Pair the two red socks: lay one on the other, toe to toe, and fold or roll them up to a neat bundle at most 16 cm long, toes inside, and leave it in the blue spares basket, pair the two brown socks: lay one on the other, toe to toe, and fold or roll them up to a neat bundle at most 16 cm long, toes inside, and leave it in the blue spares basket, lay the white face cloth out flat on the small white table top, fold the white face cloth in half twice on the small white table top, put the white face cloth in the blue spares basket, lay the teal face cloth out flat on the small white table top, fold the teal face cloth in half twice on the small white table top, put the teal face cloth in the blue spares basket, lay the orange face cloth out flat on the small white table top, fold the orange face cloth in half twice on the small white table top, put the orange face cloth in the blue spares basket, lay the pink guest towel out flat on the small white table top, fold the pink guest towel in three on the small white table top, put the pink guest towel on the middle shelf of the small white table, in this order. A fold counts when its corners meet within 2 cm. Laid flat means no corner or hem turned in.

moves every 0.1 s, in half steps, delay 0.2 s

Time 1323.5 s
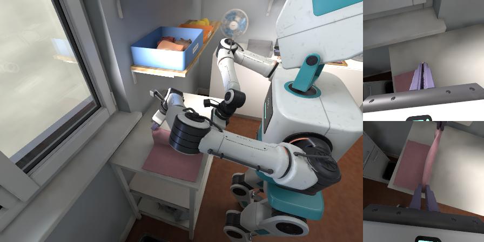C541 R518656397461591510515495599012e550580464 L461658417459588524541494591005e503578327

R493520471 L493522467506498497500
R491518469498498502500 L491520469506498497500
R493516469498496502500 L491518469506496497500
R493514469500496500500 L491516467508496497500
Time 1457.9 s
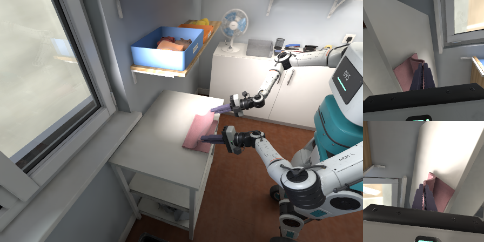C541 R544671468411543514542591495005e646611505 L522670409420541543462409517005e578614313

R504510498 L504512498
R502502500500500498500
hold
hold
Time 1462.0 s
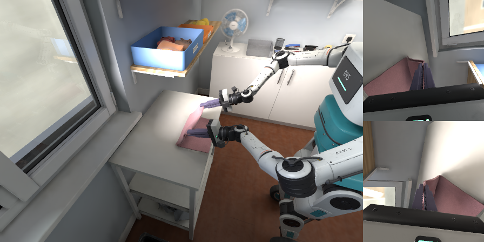C541 R528665473410541514540591495005e640608502 L505663414419538544465408515005e575611319

R525528493499500492500 L529530489497500494500
R527528491499500492500 L529528489497500494500
R529528491499500494500 L529528489497500494500
R529528491499500494500 L529528489497500494500
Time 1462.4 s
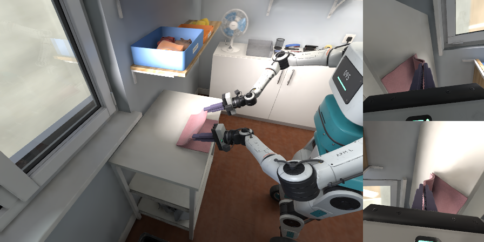C541 R534671471412545513545589494005e641608502 L512670412421543543461410517005e576612317

R527528491499500494500 L531528489497500494500
R525528493499500494500 L529528489497500494500
R521522494501500494500 L525522493
R517514496500500496500 L519514496498500496500
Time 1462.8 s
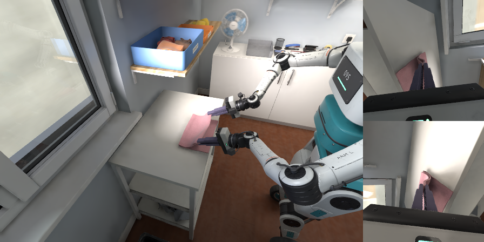C541 R541678468414549513549587493005e644611503 L519676409423548542456412520005e578615315

R508508497 L508506497
hold
hold
hold
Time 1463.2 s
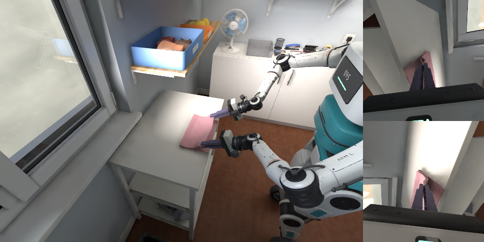C541 R544680467415551513551586493005e644612503 L522679408424550542455413521005e578615314

L500500500
R500498500
R498492500 L498494502
R496486502500500502500 L498488504502500502500
R496480504500500504500 L494480503502500504500
R496478504502500504500 L492478503502500504500e494490501
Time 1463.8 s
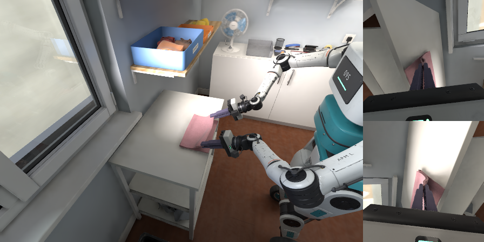C541 R543680467415551513551586493005e644612503 L522679408424550542455413521005e578615314

R494478501502500504500 L487476505502500504500e494490503
R490478501502500504500 L487478505502500504500e496492502
R488476503502500504500 L485478504502500504500e496492502
R487478505500500504500 L485480504502500502500
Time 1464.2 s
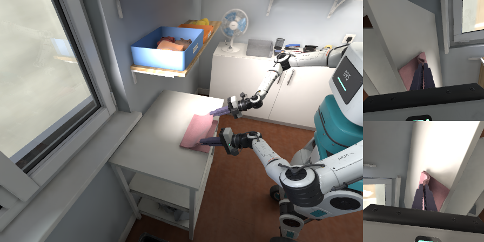C541 R542675468413548513548588494005e645611504 L520674409422547542457412519005e577614314

R489484505 L488486503502500502500
R492490503500500502500 L492492501
L496496502
hold
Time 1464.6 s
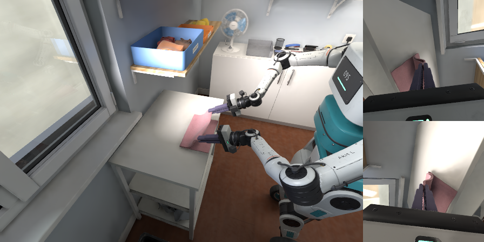C541 R540671469412546513546589494005e644609504 L517670410421544543460410518005e576612314

R500500500
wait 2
R502498498 L504498500
R504496498 L508496499
R508492497e500492504 L508494497
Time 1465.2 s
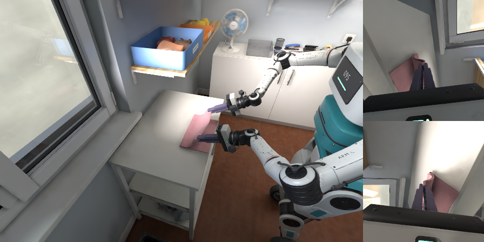C541 R539670469412545513545589494005e644609504 L517669410421544543460410518005e576612315

R513492495e500490504 L510494497
R510494497 L508494497
R508498501 L506496499
hold
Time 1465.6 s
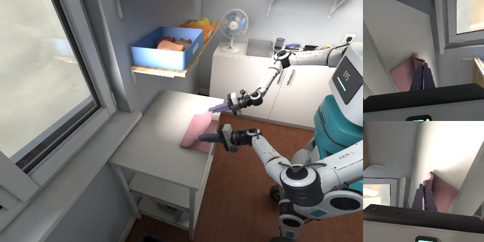C541 R541669468412545513545589494005e644608505 L519668410421544543460410518005e576612314

R502500500
hold
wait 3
R502506498 L504506498
R506514497500500498500 L508514497498500498500
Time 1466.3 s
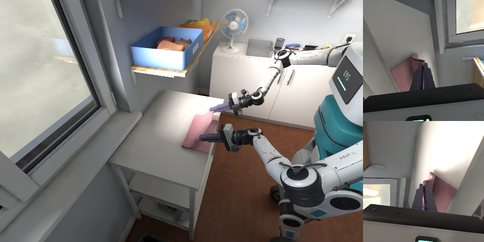C541 R542669468412545513545589494005e645608505 L519668410421544543460410518005e577612313

R510520497500500496500 L509520495498500496500
R510522497499500494500 L509524493498500496500
R511524495499500494500 L511526493497500494500
R513526493499500494500 L513526495497500494500
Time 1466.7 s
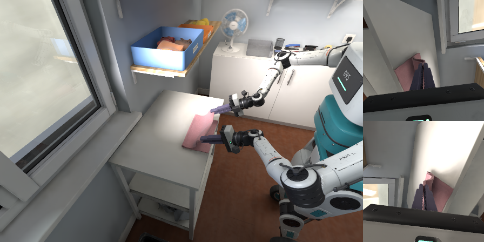C541 R543672468413547513547588494005e645609505 L521671409422546543458411519005e577613313

R517526494499500492500 L517526496497500494500
R517524496499500492500 L519526494497500494500
R517524496499500492500 L517526496497500492500
R515526496499500492500 L514526498497500492500e497498506
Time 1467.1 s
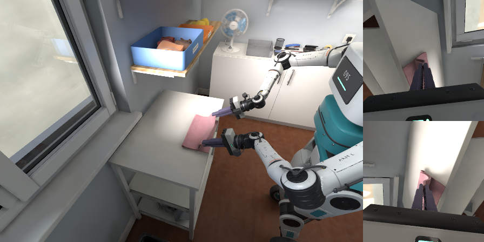C541 R547678466416552513552585493005e645610504 L525677408424550541454414521005e578615313

R513526495499500492500 L514526498497500492500
R511526495499500492500 L513526495497498494500
R509520495499500494500 L511522495497500494500
R506514497498500496500 L508516497
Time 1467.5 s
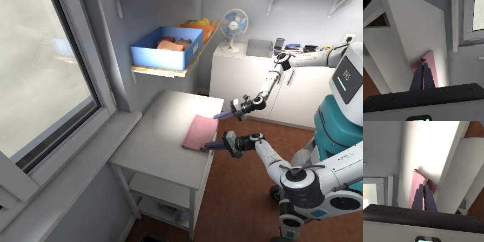C541 R549683465419557513556582492005e645611504 L527682407427555540450417522005e578615314

R504508498 L504508498498500498500
hold
L500500500
hold
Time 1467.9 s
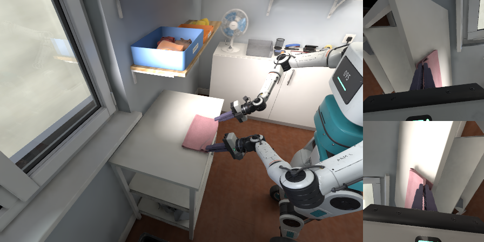C541 R550685465420559512558581492005e645612503 L529685406428557539448418524005e578616314

R500500500500500500514 L500500500500500500514
R498498502500500500509 L498498500500500500509
R498496502500500500518 L496494500500500500518
R496492502 L494492499
R496490502 L494494501
L496496502
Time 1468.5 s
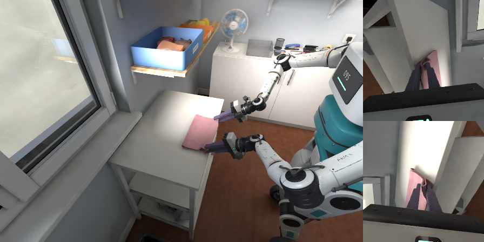C541 R550684465420558512558581492014e645612504 L528684406428557539448418524014e578615314

R498498500
hold
hold
hold
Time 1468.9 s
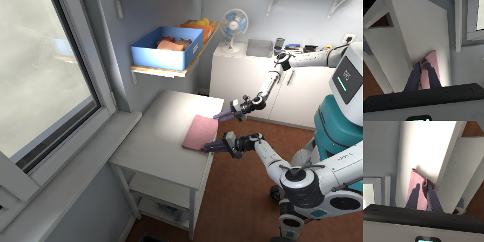C541 R550684465420558512558581492023e645611504 L528684407428557539448418524023e578615314

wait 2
R506500499e498494502 L506500499
R514500498 L510500497
R519500494 L515502496
R523502492 L519500494
R527502491 L525500493
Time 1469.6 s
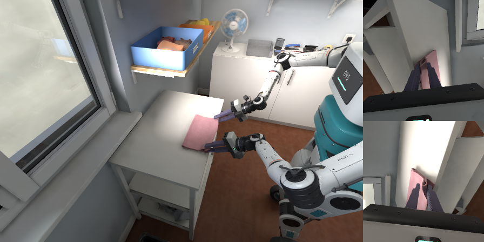C541 R551683465420558512558581492023e645611504 L529684406428557539448418524023e578615314

R531500489 L527502493
R533500491 L531500491
R531500491 L531498489
R525498493 L527500491
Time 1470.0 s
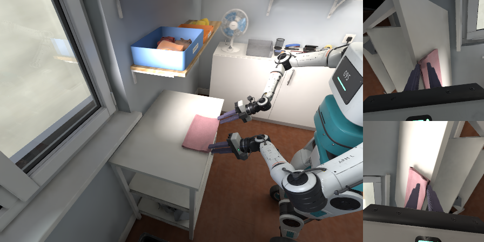C541 R557684462420558512558581492023e647612505 L534684405428557539448418524023e579616312

R517498494 L519502494e500498498
R508500497 L510500497
L502500500
hold
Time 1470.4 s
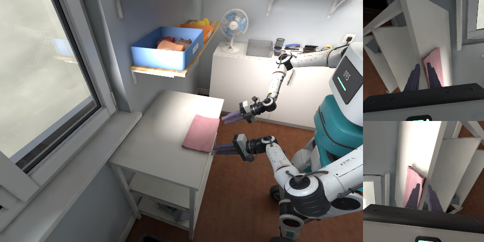C541 R562683461420558512558581492023e650613506 L540684403428557539448418524023e580617310

hold
R500508502501498506512 L500506500503502506512
R502516502502496514531 L500512500506504515532
R502520502504494523500 L502518496510508519500
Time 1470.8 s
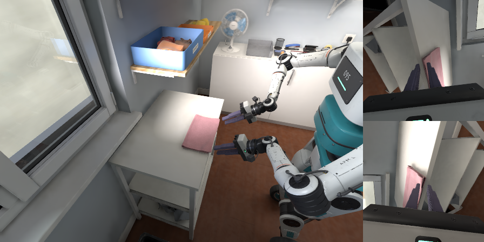C541 R563683461420558512558581492023e650613506 L540684403428557539448418524023e580617310

R502522502503492528540e521534492 L504522496514510524540
R504526502503490530526 L504526496515510526533
R504524502503490528517 L504524500515510526522
R504520502504492523500 L502520500512508521500
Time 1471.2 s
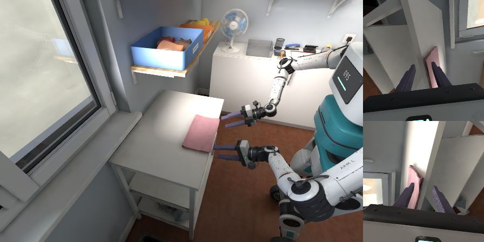C541 R563688462410542509542591497074e655621504 L540688402422541548464409519072e586625308

R502514500502496516500 L502514500508506515500
R502508500501498508500 L502508500503504506500
hold
hold
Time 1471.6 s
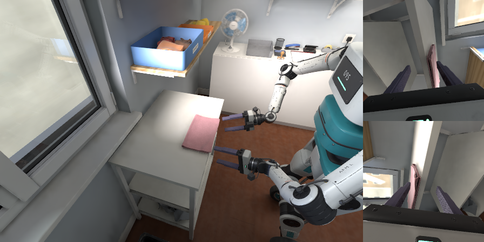C541 R564693462404529505529596501083e657626502 L541692402421526555477404513085e589629309

L498498500500500500500
R498500500
R492500503 L492500503
R485500504 L485500508
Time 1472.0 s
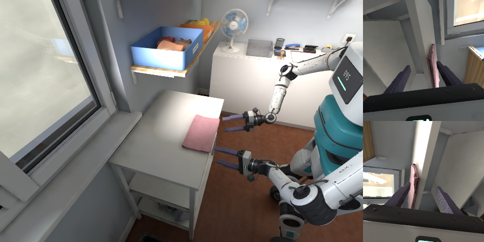C541 R564693462404528505528596501083e657627502 L541692402421526556478403513085e589629309

R479500506 L478500516
R473500507 L474500519
R471500509 L470500517
R471500507 L472502515e488496519
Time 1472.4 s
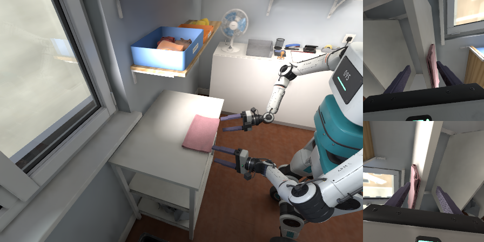C541 R560693463404528505528596501083e656626501 L537692404421526556478403512085e588629311

R471504507 L472504513e490496521
R471510509 L473508511
R479520506 L481516508
R490528501 L490526503
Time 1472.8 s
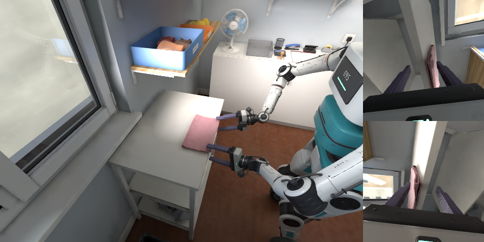C541 R554694465404528505528596501083e653626499 L531693408421526556478403512085e586629315

R496524500e492510485 L498526502
R498516500e493504491 L500520500
R500508500e496502496
hold
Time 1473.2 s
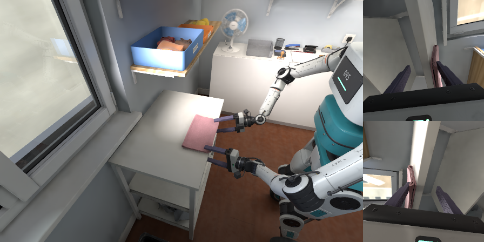C541 R551699465404527505527596501084e651629495 L529698409421525556478403512085e588631319

L500504498
hold
L500502500
L500502500
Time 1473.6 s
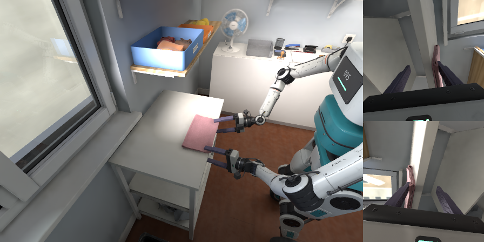C541 R551699465404527505527596501084e651629495 L529698409421525556478403512085e588632319

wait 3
R502504500 L502502498
R506502499 L506502499
R508502499 L508502497
R508504497 L508502497
R508502497 L508502497
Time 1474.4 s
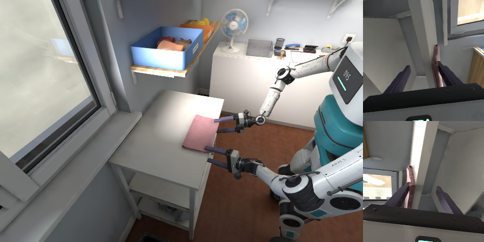C541 R552699465404527505527596501084e651629495 L530698408421525556478403512085e588632319

R508502497 L510504497
R508504499 L510502497
R508502499 L508502497
R508502497 L508502497
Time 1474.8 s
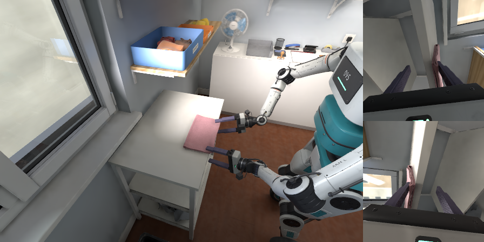C541 R553699465404527505527596501084e652629496 L531698408421525556478403512085e588632318

R508502497 L508502497
R506502497 L506502497
hold
hold
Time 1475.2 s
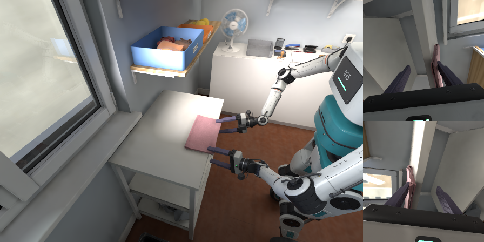C541 R555699464404527505528596501084e652629496 L533698407421525556478403512085e589632317

L500502498
hold
R500502500
L500502500
R500498500 L500498500
R500492500500498502500 L500492500
R500484500 L502484500500500500503
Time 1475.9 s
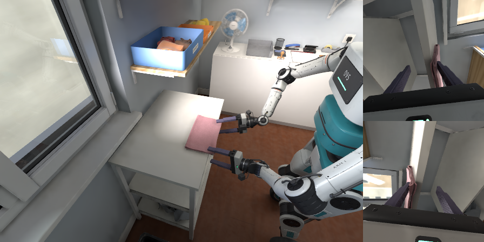C541 R555699464404527505528596501084e653629496 L533698407421525556478403513085e589632316

R502476498500500504500 L502476502502500502500
R502472498499500506477 L502472502504500504477
R502472496499500508500 L502472500505500507500
R500474498501500508462 L500476500505500509462
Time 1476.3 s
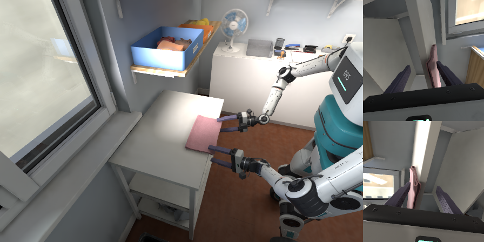C541 R556695464403525505525597501083e653628498 L534695407421524556478403512085e588631315

R498482500501500506500 L498482502
R496490500 L496488502502500502500
L496494502
R498500500
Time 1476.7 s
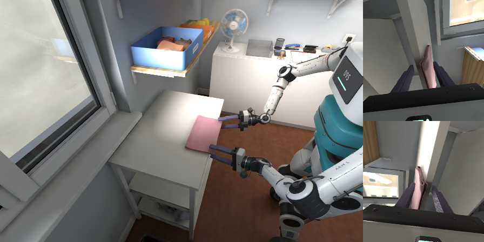C541 R555691463402521505521598501046e654628499 L534690407420520557483402509052e588631314

hold
hold
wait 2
R502498500500500500490 L500500500500500500490
R502498502500500500480 L500498498500500500480
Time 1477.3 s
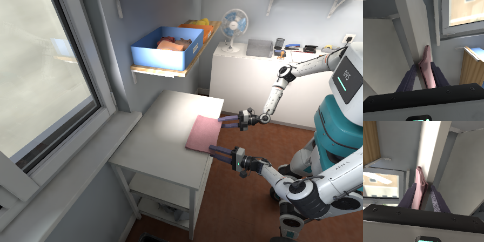C541 R555690463402520505520598501045e654628499 L534690407420519557483402509047e588630314

R500498502
R500498500500500500472 L500498498500500500471
L502498500
R502498500500500500487 L504498500500500500491
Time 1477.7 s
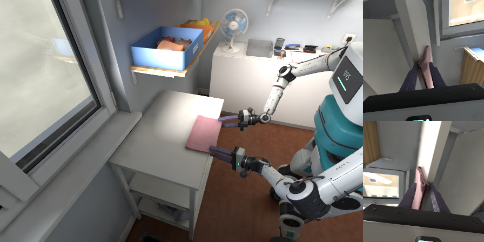C541 R555690464402520505521598501033e654627499 L534689407420519557483402509026e588630313

R502496498 L504498498
L504498498
hold
hold
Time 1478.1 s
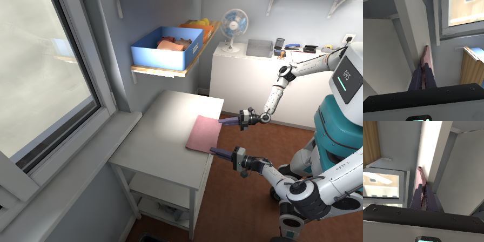C541 R556689463402521505521598501010e655627500 L534689407420519557483402509009e588630313

R500500500500500500495 L498500500500500500495
R500500500500500500495 L500500500500500500495
hold
hold
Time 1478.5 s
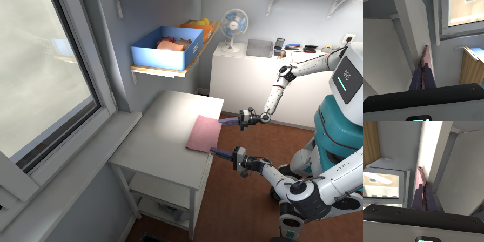C541 R556689463402521505521598501007e655627500 L534689407420519557483402509008e588630313

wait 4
R504488498500500502500 L500488498502500502500
R506474499500500504500 L502476498502500504500
R506462499501500506500e502486514 L506464499502500504500e493488491
R508456499e502482516 L510458501504500504500e491486491
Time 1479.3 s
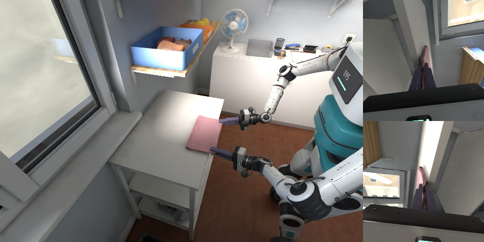C541 R556687463402519505520598501007e655626501 L535686407420518557484402508008e588629312

R508454497500500504500e506480519 L510454499
R511456495500500502500 L508452497
R511456495500500500500 L510452497
R509456495500500498500 L513458495500500500500
